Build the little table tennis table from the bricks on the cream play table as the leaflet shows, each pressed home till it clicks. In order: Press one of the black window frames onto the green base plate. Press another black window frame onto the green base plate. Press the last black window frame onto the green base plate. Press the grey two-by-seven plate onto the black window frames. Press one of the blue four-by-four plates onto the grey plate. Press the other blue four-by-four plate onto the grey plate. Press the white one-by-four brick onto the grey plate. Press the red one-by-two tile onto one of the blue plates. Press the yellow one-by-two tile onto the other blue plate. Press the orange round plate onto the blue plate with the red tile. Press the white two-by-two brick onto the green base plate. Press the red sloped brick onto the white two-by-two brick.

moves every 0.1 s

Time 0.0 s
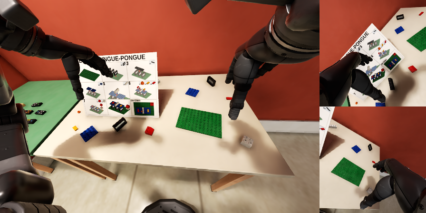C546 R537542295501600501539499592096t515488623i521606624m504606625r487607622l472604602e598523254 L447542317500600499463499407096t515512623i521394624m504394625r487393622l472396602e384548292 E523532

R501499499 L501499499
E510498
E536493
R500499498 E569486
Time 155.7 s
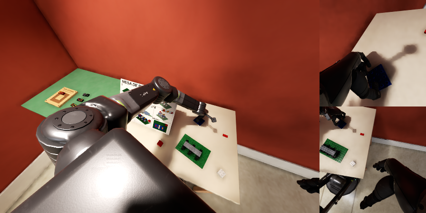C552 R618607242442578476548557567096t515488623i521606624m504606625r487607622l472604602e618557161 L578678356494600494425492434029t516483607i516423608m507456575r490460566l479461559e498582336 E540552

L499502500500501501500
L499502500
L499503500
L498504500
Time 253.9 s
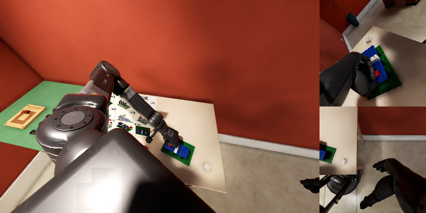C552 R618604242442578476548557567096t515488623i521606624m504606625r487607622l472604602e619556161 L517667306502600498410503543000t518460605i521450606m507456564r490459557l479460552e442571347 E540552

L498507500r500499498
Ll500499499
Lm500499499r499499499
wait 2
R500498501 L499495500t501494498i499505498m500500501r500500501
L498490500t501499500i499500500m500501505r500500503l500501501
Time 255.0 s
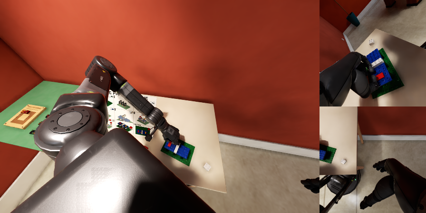C552 R618603242442578476548557567096t515488623i521606624m504606625r487607622l472604602e619556161 L517659306501600498409502542001t518466606i519441608m507458571r490460563l479461556e438566347 E540552

L498495499500483501500t500501500m500499502r500500502
L500497499501482500500m500499501l500500502
R499499500 L500499500501482500500r500500502l500500502
L500499500500482500500
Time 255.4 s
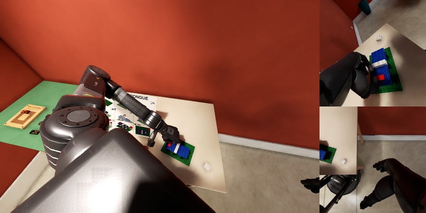C552 R618603242442578476548557567096t515488623i521606624m504606625r487607622l472604602e619556161 L517657305501600499401501517005t518468607i518438608m507456574r490460565l478461559e431574343 E540552

L500499500500482500500
L500499499500482500500
L501498499500482500500l501500500
L501498499501482500500
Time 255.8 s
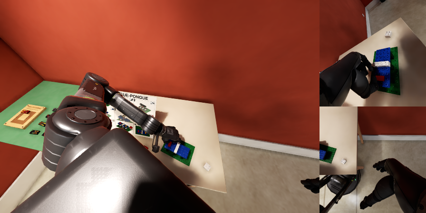C552 R618603242442578476548557567096t515488623i521606624m504606625r487607622l472604602e619556161 L517657305501600499400500491006t518468607i518438608m507456574r490459566l478461559e428580339 E540552

L501498499501482500500
L501499499500483500500e505513496
L500499500500483500500
L500499500500483501500
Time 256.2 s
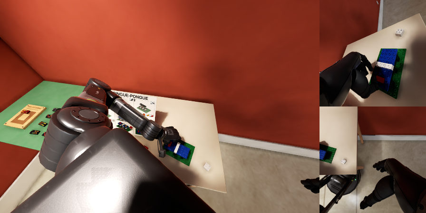C552 R618603242442578476548557567096t515488623i521606624m504606625r487607622l472604602e619556161 L517656305501600500405500467006t518468607i518438608m507456574r490459566l479461559e429586337 E540552

L500499500500484501500
L501499499500485501500
L500499500501488500500
L500499500501492500500
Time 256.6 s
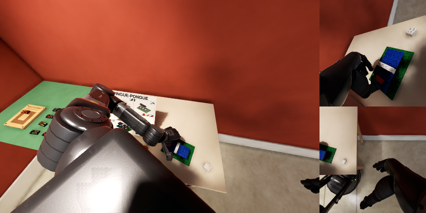C552 R618603242442578476548557567096t515488623i521606624m504606625r487607622l472604602e619556161 L517656304500600500414500448006t518468607i518438608m507456574r490459566l479461559e432591335 E540552

L500500500500496500500
L500499500
hold
hold
hold
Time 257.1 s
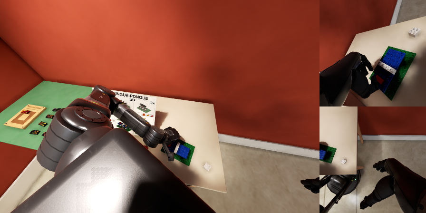C552 R618603242442578476548557567096t515488623i521606624m504606625r487607622l472604602e619556161 L517656304500600500416500445006t518468607i518438608m507456574r490459566l479461559e433592335 E540552

B498501505
B491502519
B482504537
B475506551
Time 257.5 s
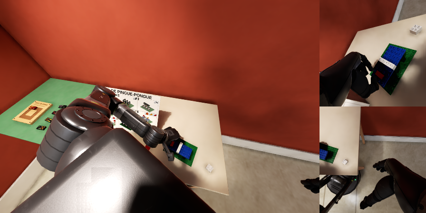C552 R618604242442577476548557567096t515488623i521606624m504606625r487607622l472604602e617556160 L517656304499600499416499445006t518468607i518438608m507456574r490459566l479461559e431592334 E540552

L496499498 B474507554
B477506547
B484504532
hold
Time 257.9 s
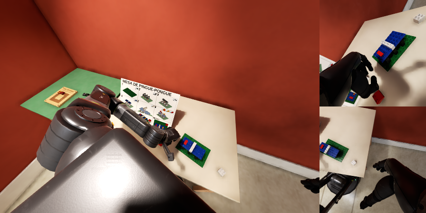C552 R619603242442578476548556567096t515488623i521606624m504606625r487607622l472604602e621556162 L518656305500600500416500445006t518468607i518438608m507456574r490459566l479461559e434592336 E540552

hold
hold
hold
hold
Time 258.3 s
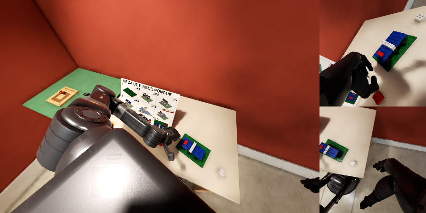C552 R618604242442578476548557567096t515488623i521606624m504606625r487607622l472604602e618556161 L517656304500600500416500445006t518468607i518438608m507456574r490459566l479461559e432592334 E540552

hold
hold
hold
hold
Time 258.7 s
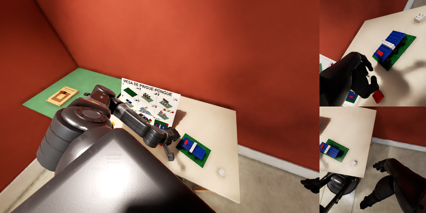C552 R618603242442578476548557567096t515488623i521606624m504606625r487607622l472604602e619556161 L518656304500600500416500445006t518468607i518438608m507456574r490459566l479461559e433592335 E540552

L496499502500497500500t500502500i500499500
L490499503500494500500t500507501i499493500
L483501504499490500500t499509499i498489500
L479503506499487500500t499509500
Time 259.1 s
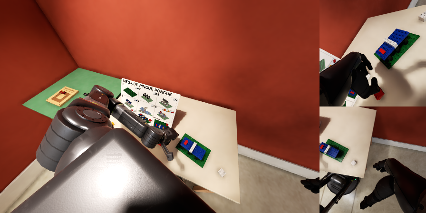C552 R618603242442578476548557567096t515488623i521606624m504606625r487607622l472604602e619556161 L515656305500600500419500441012t517472607i518434608m507456574r490459566l479461559e430592334 E540552

L475504508500484500500
L473505508500483500500i500499500
L472505507499482500500t500501500
L472504508499482501500
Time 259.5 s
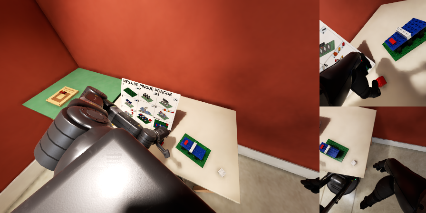C552 R618603242442578476548557567096t515488623i521606624m504606625r487607622l472604602e619556161 L504658308500600498437499422022t517479607i517427608m507456574r490459566l479461559e423591331 E540552

L472503509500482501500
L472503509500483501500e487491497
L472504509499483500500
L472504509499482500500
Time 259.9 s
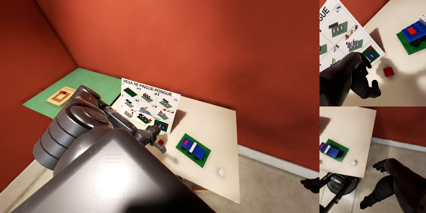C552 R618603242442578476548557567096t515488623i521606624m504606625r487607622l472604602e619556161 L494659311500600498455498411022t517479607i517427608m507456574r490459566l479461559e417588329 E540552

L472504508499482501500
L472504509500482501500
L472505509500482501500
L471505510500482500500
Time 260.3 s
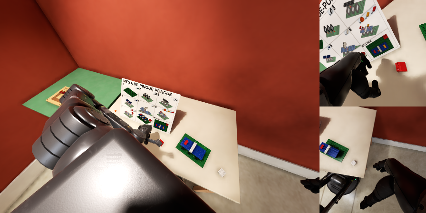C552 R618603242442578476548557567096t515488623i521606624m504606625r487607622l472604602e619556161 L483661314500600497479497402022t517479607i517427608m507456574r490459566l479461559e412584327 E540552

L469505513500483500500
L465504516500484501500
L461505518501485501500
L458505518501486501500
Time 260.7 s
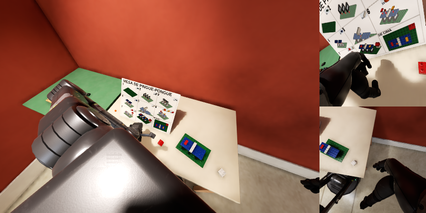C552 R618603242442578476548557567096t515488623i521606624m504606625r487607622l472604602e619556161 L468664320501600497505497400022t517479607i517427608m507456574r490459566l479461559e407577326 E540552

L458505519501486500500
L458504519501486500500
L457504520501485501500
L457503520501485501500
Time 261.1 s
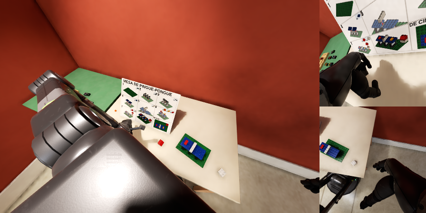C552 R618603242442578476548557567096t515488623i521606624m504606625r487607622l472604602e619556161 L451666328501600499525499403022t517479607i517427608m507456574r490459566l479461559e402566325 E540552

L458503521502486501500
L458503521502486501500
L457503521501486501500
L457502520501485501500
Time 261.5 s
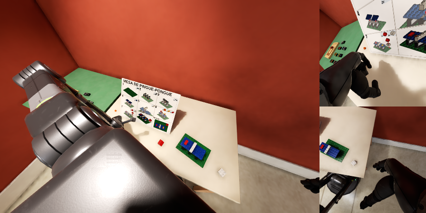C552 R618603242442578476548557567096t515488623i521606624m504606625r487607622l472604602e619556161 L433667336500600501543501410022t517479607i517427608m507456574r490459566l479461559e400557324 E540552

L457503520501485501500
L460504519501486500500
L465509517501490500500
L472513514501494501500
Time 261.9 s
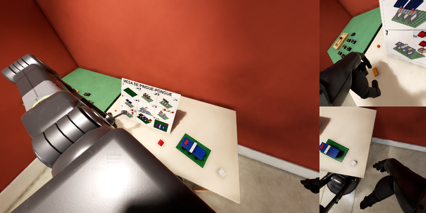C552 R618603242442578476548557567096t515488623i521606624m504606625r487607622l472604602e619556161 L419669343500600503559502419022t517479607i517427608m507456574r490459566l479461559e399552324 E540552

L480515511
L487513508
L493508505500500500500
hold
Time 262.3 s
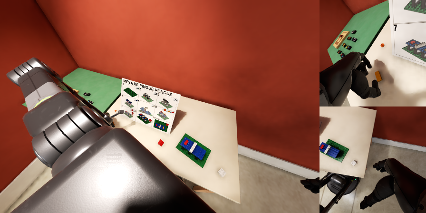C552 R618603242442578476548557567096t515488623i521606624m504606625r487607622l472604602e620556161 L411675347499600503561503421022t517479607i517427608m507456574r490459566l479461559e399555324 E540552

hold
hold
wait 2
L502500500
hold
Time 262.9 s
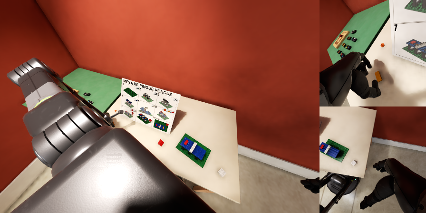C552 R618603242442578476548557567096t515488623i521606624m504606625r487607622l472604602e619556161 L411675347499600503561503421022t517479607i517427608m507456574r490459566l479461559e399555324 E540552

L502499501
hold
hold
hold
L500501500
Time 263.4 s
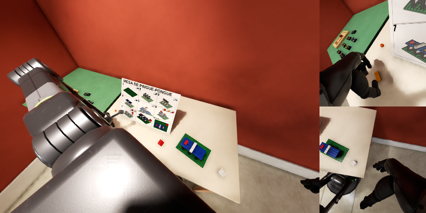C552 R618603242442578476548557567096t515488623i521606624m504606625r487607622l472604602e619556161 L411675347499600503561503421022t517479607i517427608m507456574r490459566l479461559e399555324 E540552

L500504500
L499506500499501500500
L499507500
L499507500
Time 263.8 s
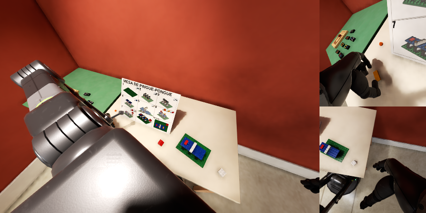C552 R618603242442578476548557567096t515488623i521606624m504606625r487607622l472604602e619556161 L411677347499600502561503420022t517479607i517427608m507456574r490459566l479461559e400557324 E540552

L500508499500501500500
L500506499
L500504500
hold
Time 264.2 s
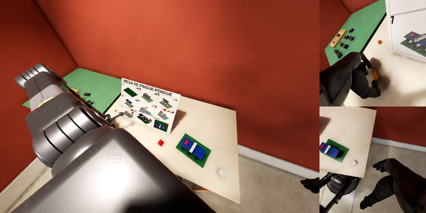C552 R618603242442578476548557567096t515488623i521606624m504606625r487607622l472604602e619556161 L410680347499600502560502420022t517479607i517427608m507456574r490459566l479461559e400560324 E540552

hold
L501500500
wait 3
L501500500t500498500i500501500
L502501500t500496499i500504499m500500499r500500498l500500499
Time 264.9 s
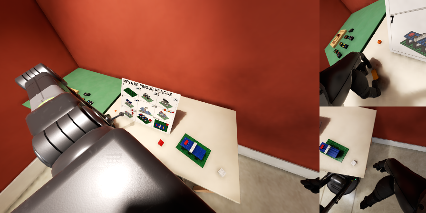C552 R618603242442578476548557567096t515488623i521606624m504606625r487607622l472604602e619556161 L411681347499600502560503420022t517479607i517427608m507456574r490459566l479461559e400560324 E540552

L502502500t500499500i500501500m499500500r500500499l500500501
L502502500t500497499i500503499m500500499r500500499l500500499
Lt500501500i500500501m500500501r500500501l500500501
hold
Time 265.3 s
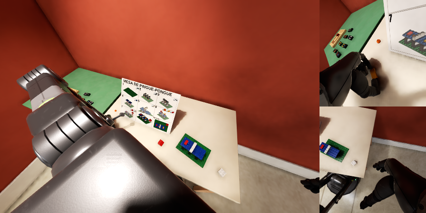C552 R618603242442578476548557567096t515488623i521606624m504606625r487607622l472604602e619556161 L411682347499600502560502420018t517476606i517430607m506456573r490460565l479461559e400561324 E540552

Li500499500
hold
hold
Lt501495500i501505500
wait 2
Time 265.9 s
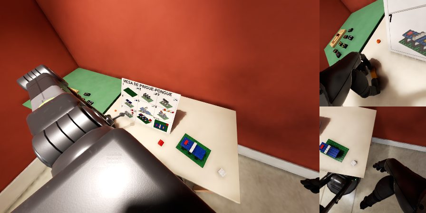C552 R618603242442578476548557567096t515488623i521606624m504606625r487607622l472604602e619556161 L411681347499600503560503420015t517475607i518432608m506456574r490460566l478461560e400561324 E540552

Lt500501500i500501500
Lt500498499i500504498m500500498r500500498l501500498
L500500501t500495498i501507497m500500497r500500497
Lt500493498i501507497m500500497r500500497l501500497
Lt500492497i501508497m500500497r500500497
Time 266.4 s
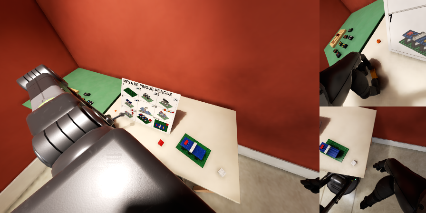C552 R618603242442578476548557567096t515488623i521606624m504606625r487607622l472604602e619556161 L411682347499600502560502420015t517475607i517433607m506456572r490460564l479461558e400561324 E540552

Lm500500497r500500497l501500497
Lm500500497r500500497
Lm500500497r500500497l500500498
Lm500500497r500499497l500500498
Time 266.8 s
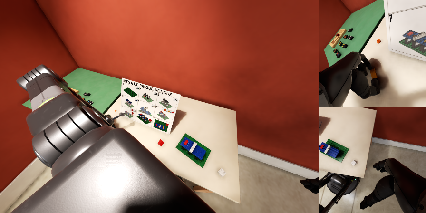C552 R618603242442578476548557567096t515488623i521606624m504606625r487607622l472604602e619556161 L411682347499600502560502420015t517475606i517432608m506456568r490460560l479461555e400561324 E540552

L500499500
L500498500m500500497r500499498l500499498
L501496500
L501494500
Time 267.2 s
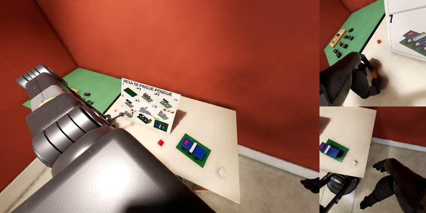C552 R618603242442578476548557567096t515488623i521606624m504606625r487607622l472604602e619556161 L411681347499600502560503420015t517475607i517433608m506456565r490459558l479460552e400560324 E540552

L501493500m500499498r500499499l500499499
L501493500
L501493500
L501493500r499499499l500499499
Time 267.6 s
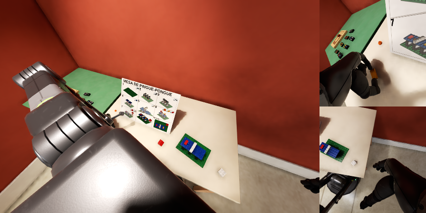C552 R618603242442578476548557567096t515488623i521606624m504606625r487607622l472604602e619556161 L411678347499600503560503420016t517475607i517433608m506455563r490458557l478459551e400558324 E540552

L501493500
L501494501
L500495501
L500496500
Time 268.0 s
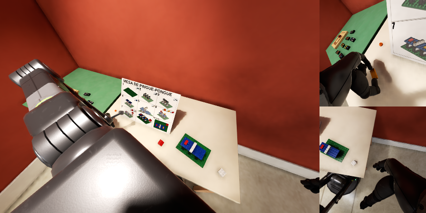C552 R618603242442578476548557567096t515488623i521606624m504606625r487607622l472604602e619556161 L411676347499600503560503420016t517475607i517433608m506455562r490457556l478458551e399556324 E540552

L501497500
hold
hold
hold
L502494499
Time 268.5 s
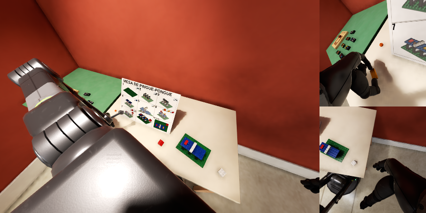C552 R618603242442578476548557567096t515488623i521606624m504606625r487607622l472604602e619556161 L411676347499600502560503420016t517475607i517433608m506455562r490457556l478458551e399556324 E540552

L504489498
L509483497
L514481495499501500500
L521484492499504500500
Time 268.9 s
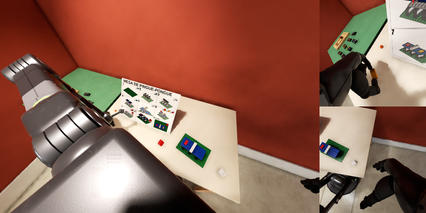C552 R618603242442578476548557567096t515488623i521606624m504606625r487607622l472604602e620556161 L414670346499600502560502420016t517475607i517433608m506455562r490457556l478458551e399551323 E540552

L527489488499507500500
L531493486499509500500
L533495485499510500500
L533496485499509500500
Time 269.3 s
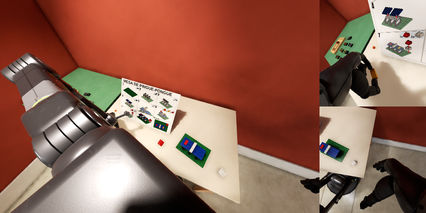C552 R618603242442578476548557567096t515488623i521606624m504606625r487607622l472604602e619556161 L424667341499600501551501414016t517475607i517433608m506455562r490457556l478458551e399552324 E540552

L534496485499509499500
L534496485499509499500
L533496485499510500500
L532496485499510500500
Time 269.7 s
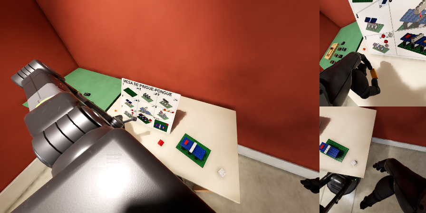C552 R618603242442578476548557567096t515488623i521606624m504606625r487607622l472604602e619556161 L439665334499600500538500408016t517475607i517433608m506455562r490457556l478458551e400558324 E540552

L532496486499509500500
L532496485499509499500
L532497485499509499500e508519504
L532497485499509500500
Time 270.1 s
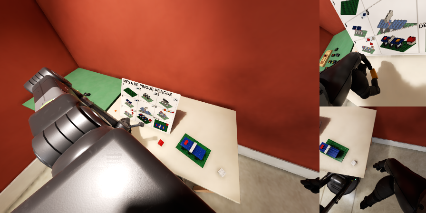C552 R618603242442578476548557567096t515488623i521606624m504606625r487607622l472604602e619556161 L452664328500600498526498403016t517475607i517433608m506455562r490457556l478458551e402565325 E540552

L533496485499509500500
L533495484498509500500
L534494485498510499500
L534495486499510499500
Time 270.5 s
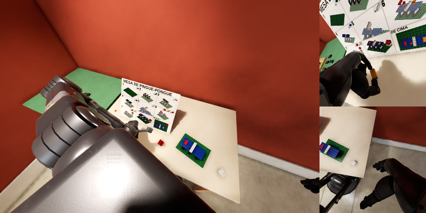C552 R618603242442578476548557567096t515488623i521606624m504606625r487607622l472604602e619556161 L463662322500600497515497401016t517475607i517433608m506455562r490457556l478458551e406574326 E540552

L535497485499509499500
L534497485499509500500
L534497485499509500500
L534496485499510500500e523526503
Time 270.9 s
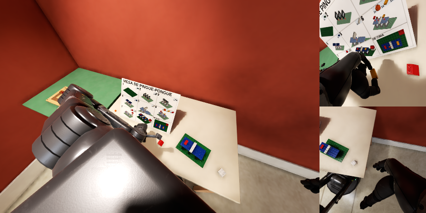C552 R618603242442578476548557567096t515488623i521606624m504606625r487607622l472604602e619556161 L478661315499600495500495400016t517475607i517433608m506455562r490457556l478458551e413586327 E540552

L534496485499510499500e525524504
L533496487499509499500
L532496489499509499500
L533496491500510499500
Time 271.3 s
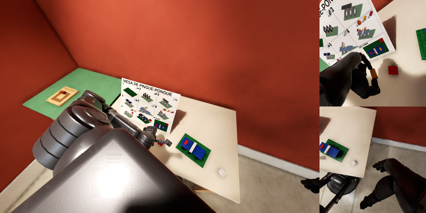C552 R618603242442578476548557567096t515488623i521606624m504606625r487607622l472604602e619556161 L492659310500600494487494401016t517475607i517433608m506455562r490457556l478458551e423595328 E540552

L535497493501510499500
L536497493501510499500
L535497494501510499500
L536497494502510499500e531512503
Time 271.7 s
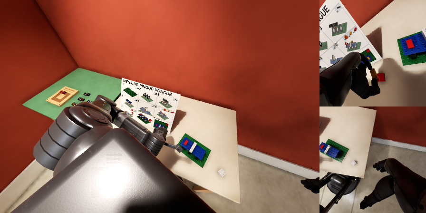C552 R618603242442578476548557567096t515488623i521606624m504606625r487607622l472604602e619556161 L504658307500600495475495403016t517475607i517433608m506455562r490457556l478458551e434602328 E540552

L536497496502510499500e532509504
L535497496501510499500
L534498496501510499500
L534498496501510498500
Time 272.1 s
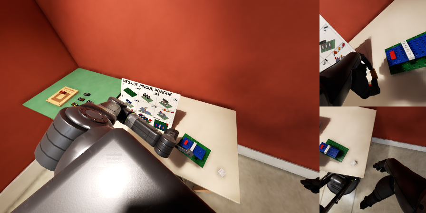C552 R618603242442578476548557567096t515488623i521606624m504606625r487607622l472604602e619556161 L521657305500600498460498408016t517475607i517432608m506455562r490457556l478458551e446606329 E540552

L535497496501510498500
L535496495501511498500e529502503
L535496495502510499500e530501503
L534497495501510499500e529500501
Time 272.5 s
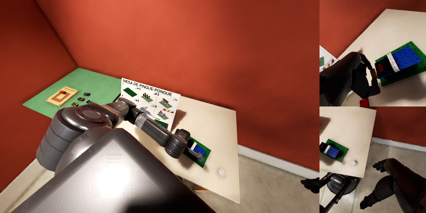C552 R618603242442578476548557567096t515488623i521606624m504606625r487607622l472604602e619556161 L533656303502600499448500414016t517475607i517432608m506455562r490457556l478458551e458607329 E540552

L535496494501510499500
L534497492501509498500
L532499489501508498500
L529501485
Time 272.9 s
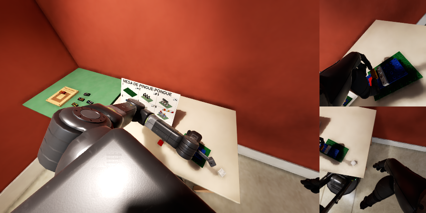C552 R618603242442578476548557567096t515488623i521606624m504606625r487607622l472604602e619556161 L549655300503600501437503423016t517475607i517432608m506455562r490457556l478458551e468608328 E540552

L526503483e530506487
L521507484e526505488
L515511489e517505489
L507514494
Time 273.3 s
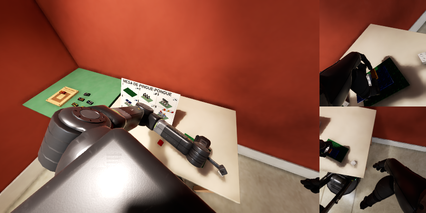C552 R618603242442578476548557567096t515488623i521606624m504606625r487607622l472604602e619556161 L558658294504600501436503424016t517475607i517432608m506455562r490457556l478458551e478611323 E540552

L501513497
L498509499
hold
hold
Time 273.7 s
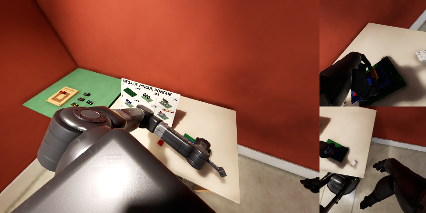C552 R618603242442578476548557567096t515488623i521606624m504606625r487607622l472604602e619556161 L559663293504600501436503424016t517475607i517432608m506455562r490457556l478458551e478612322 E540552

hold
hold
Lt499492497i502509496
L498499501
hold
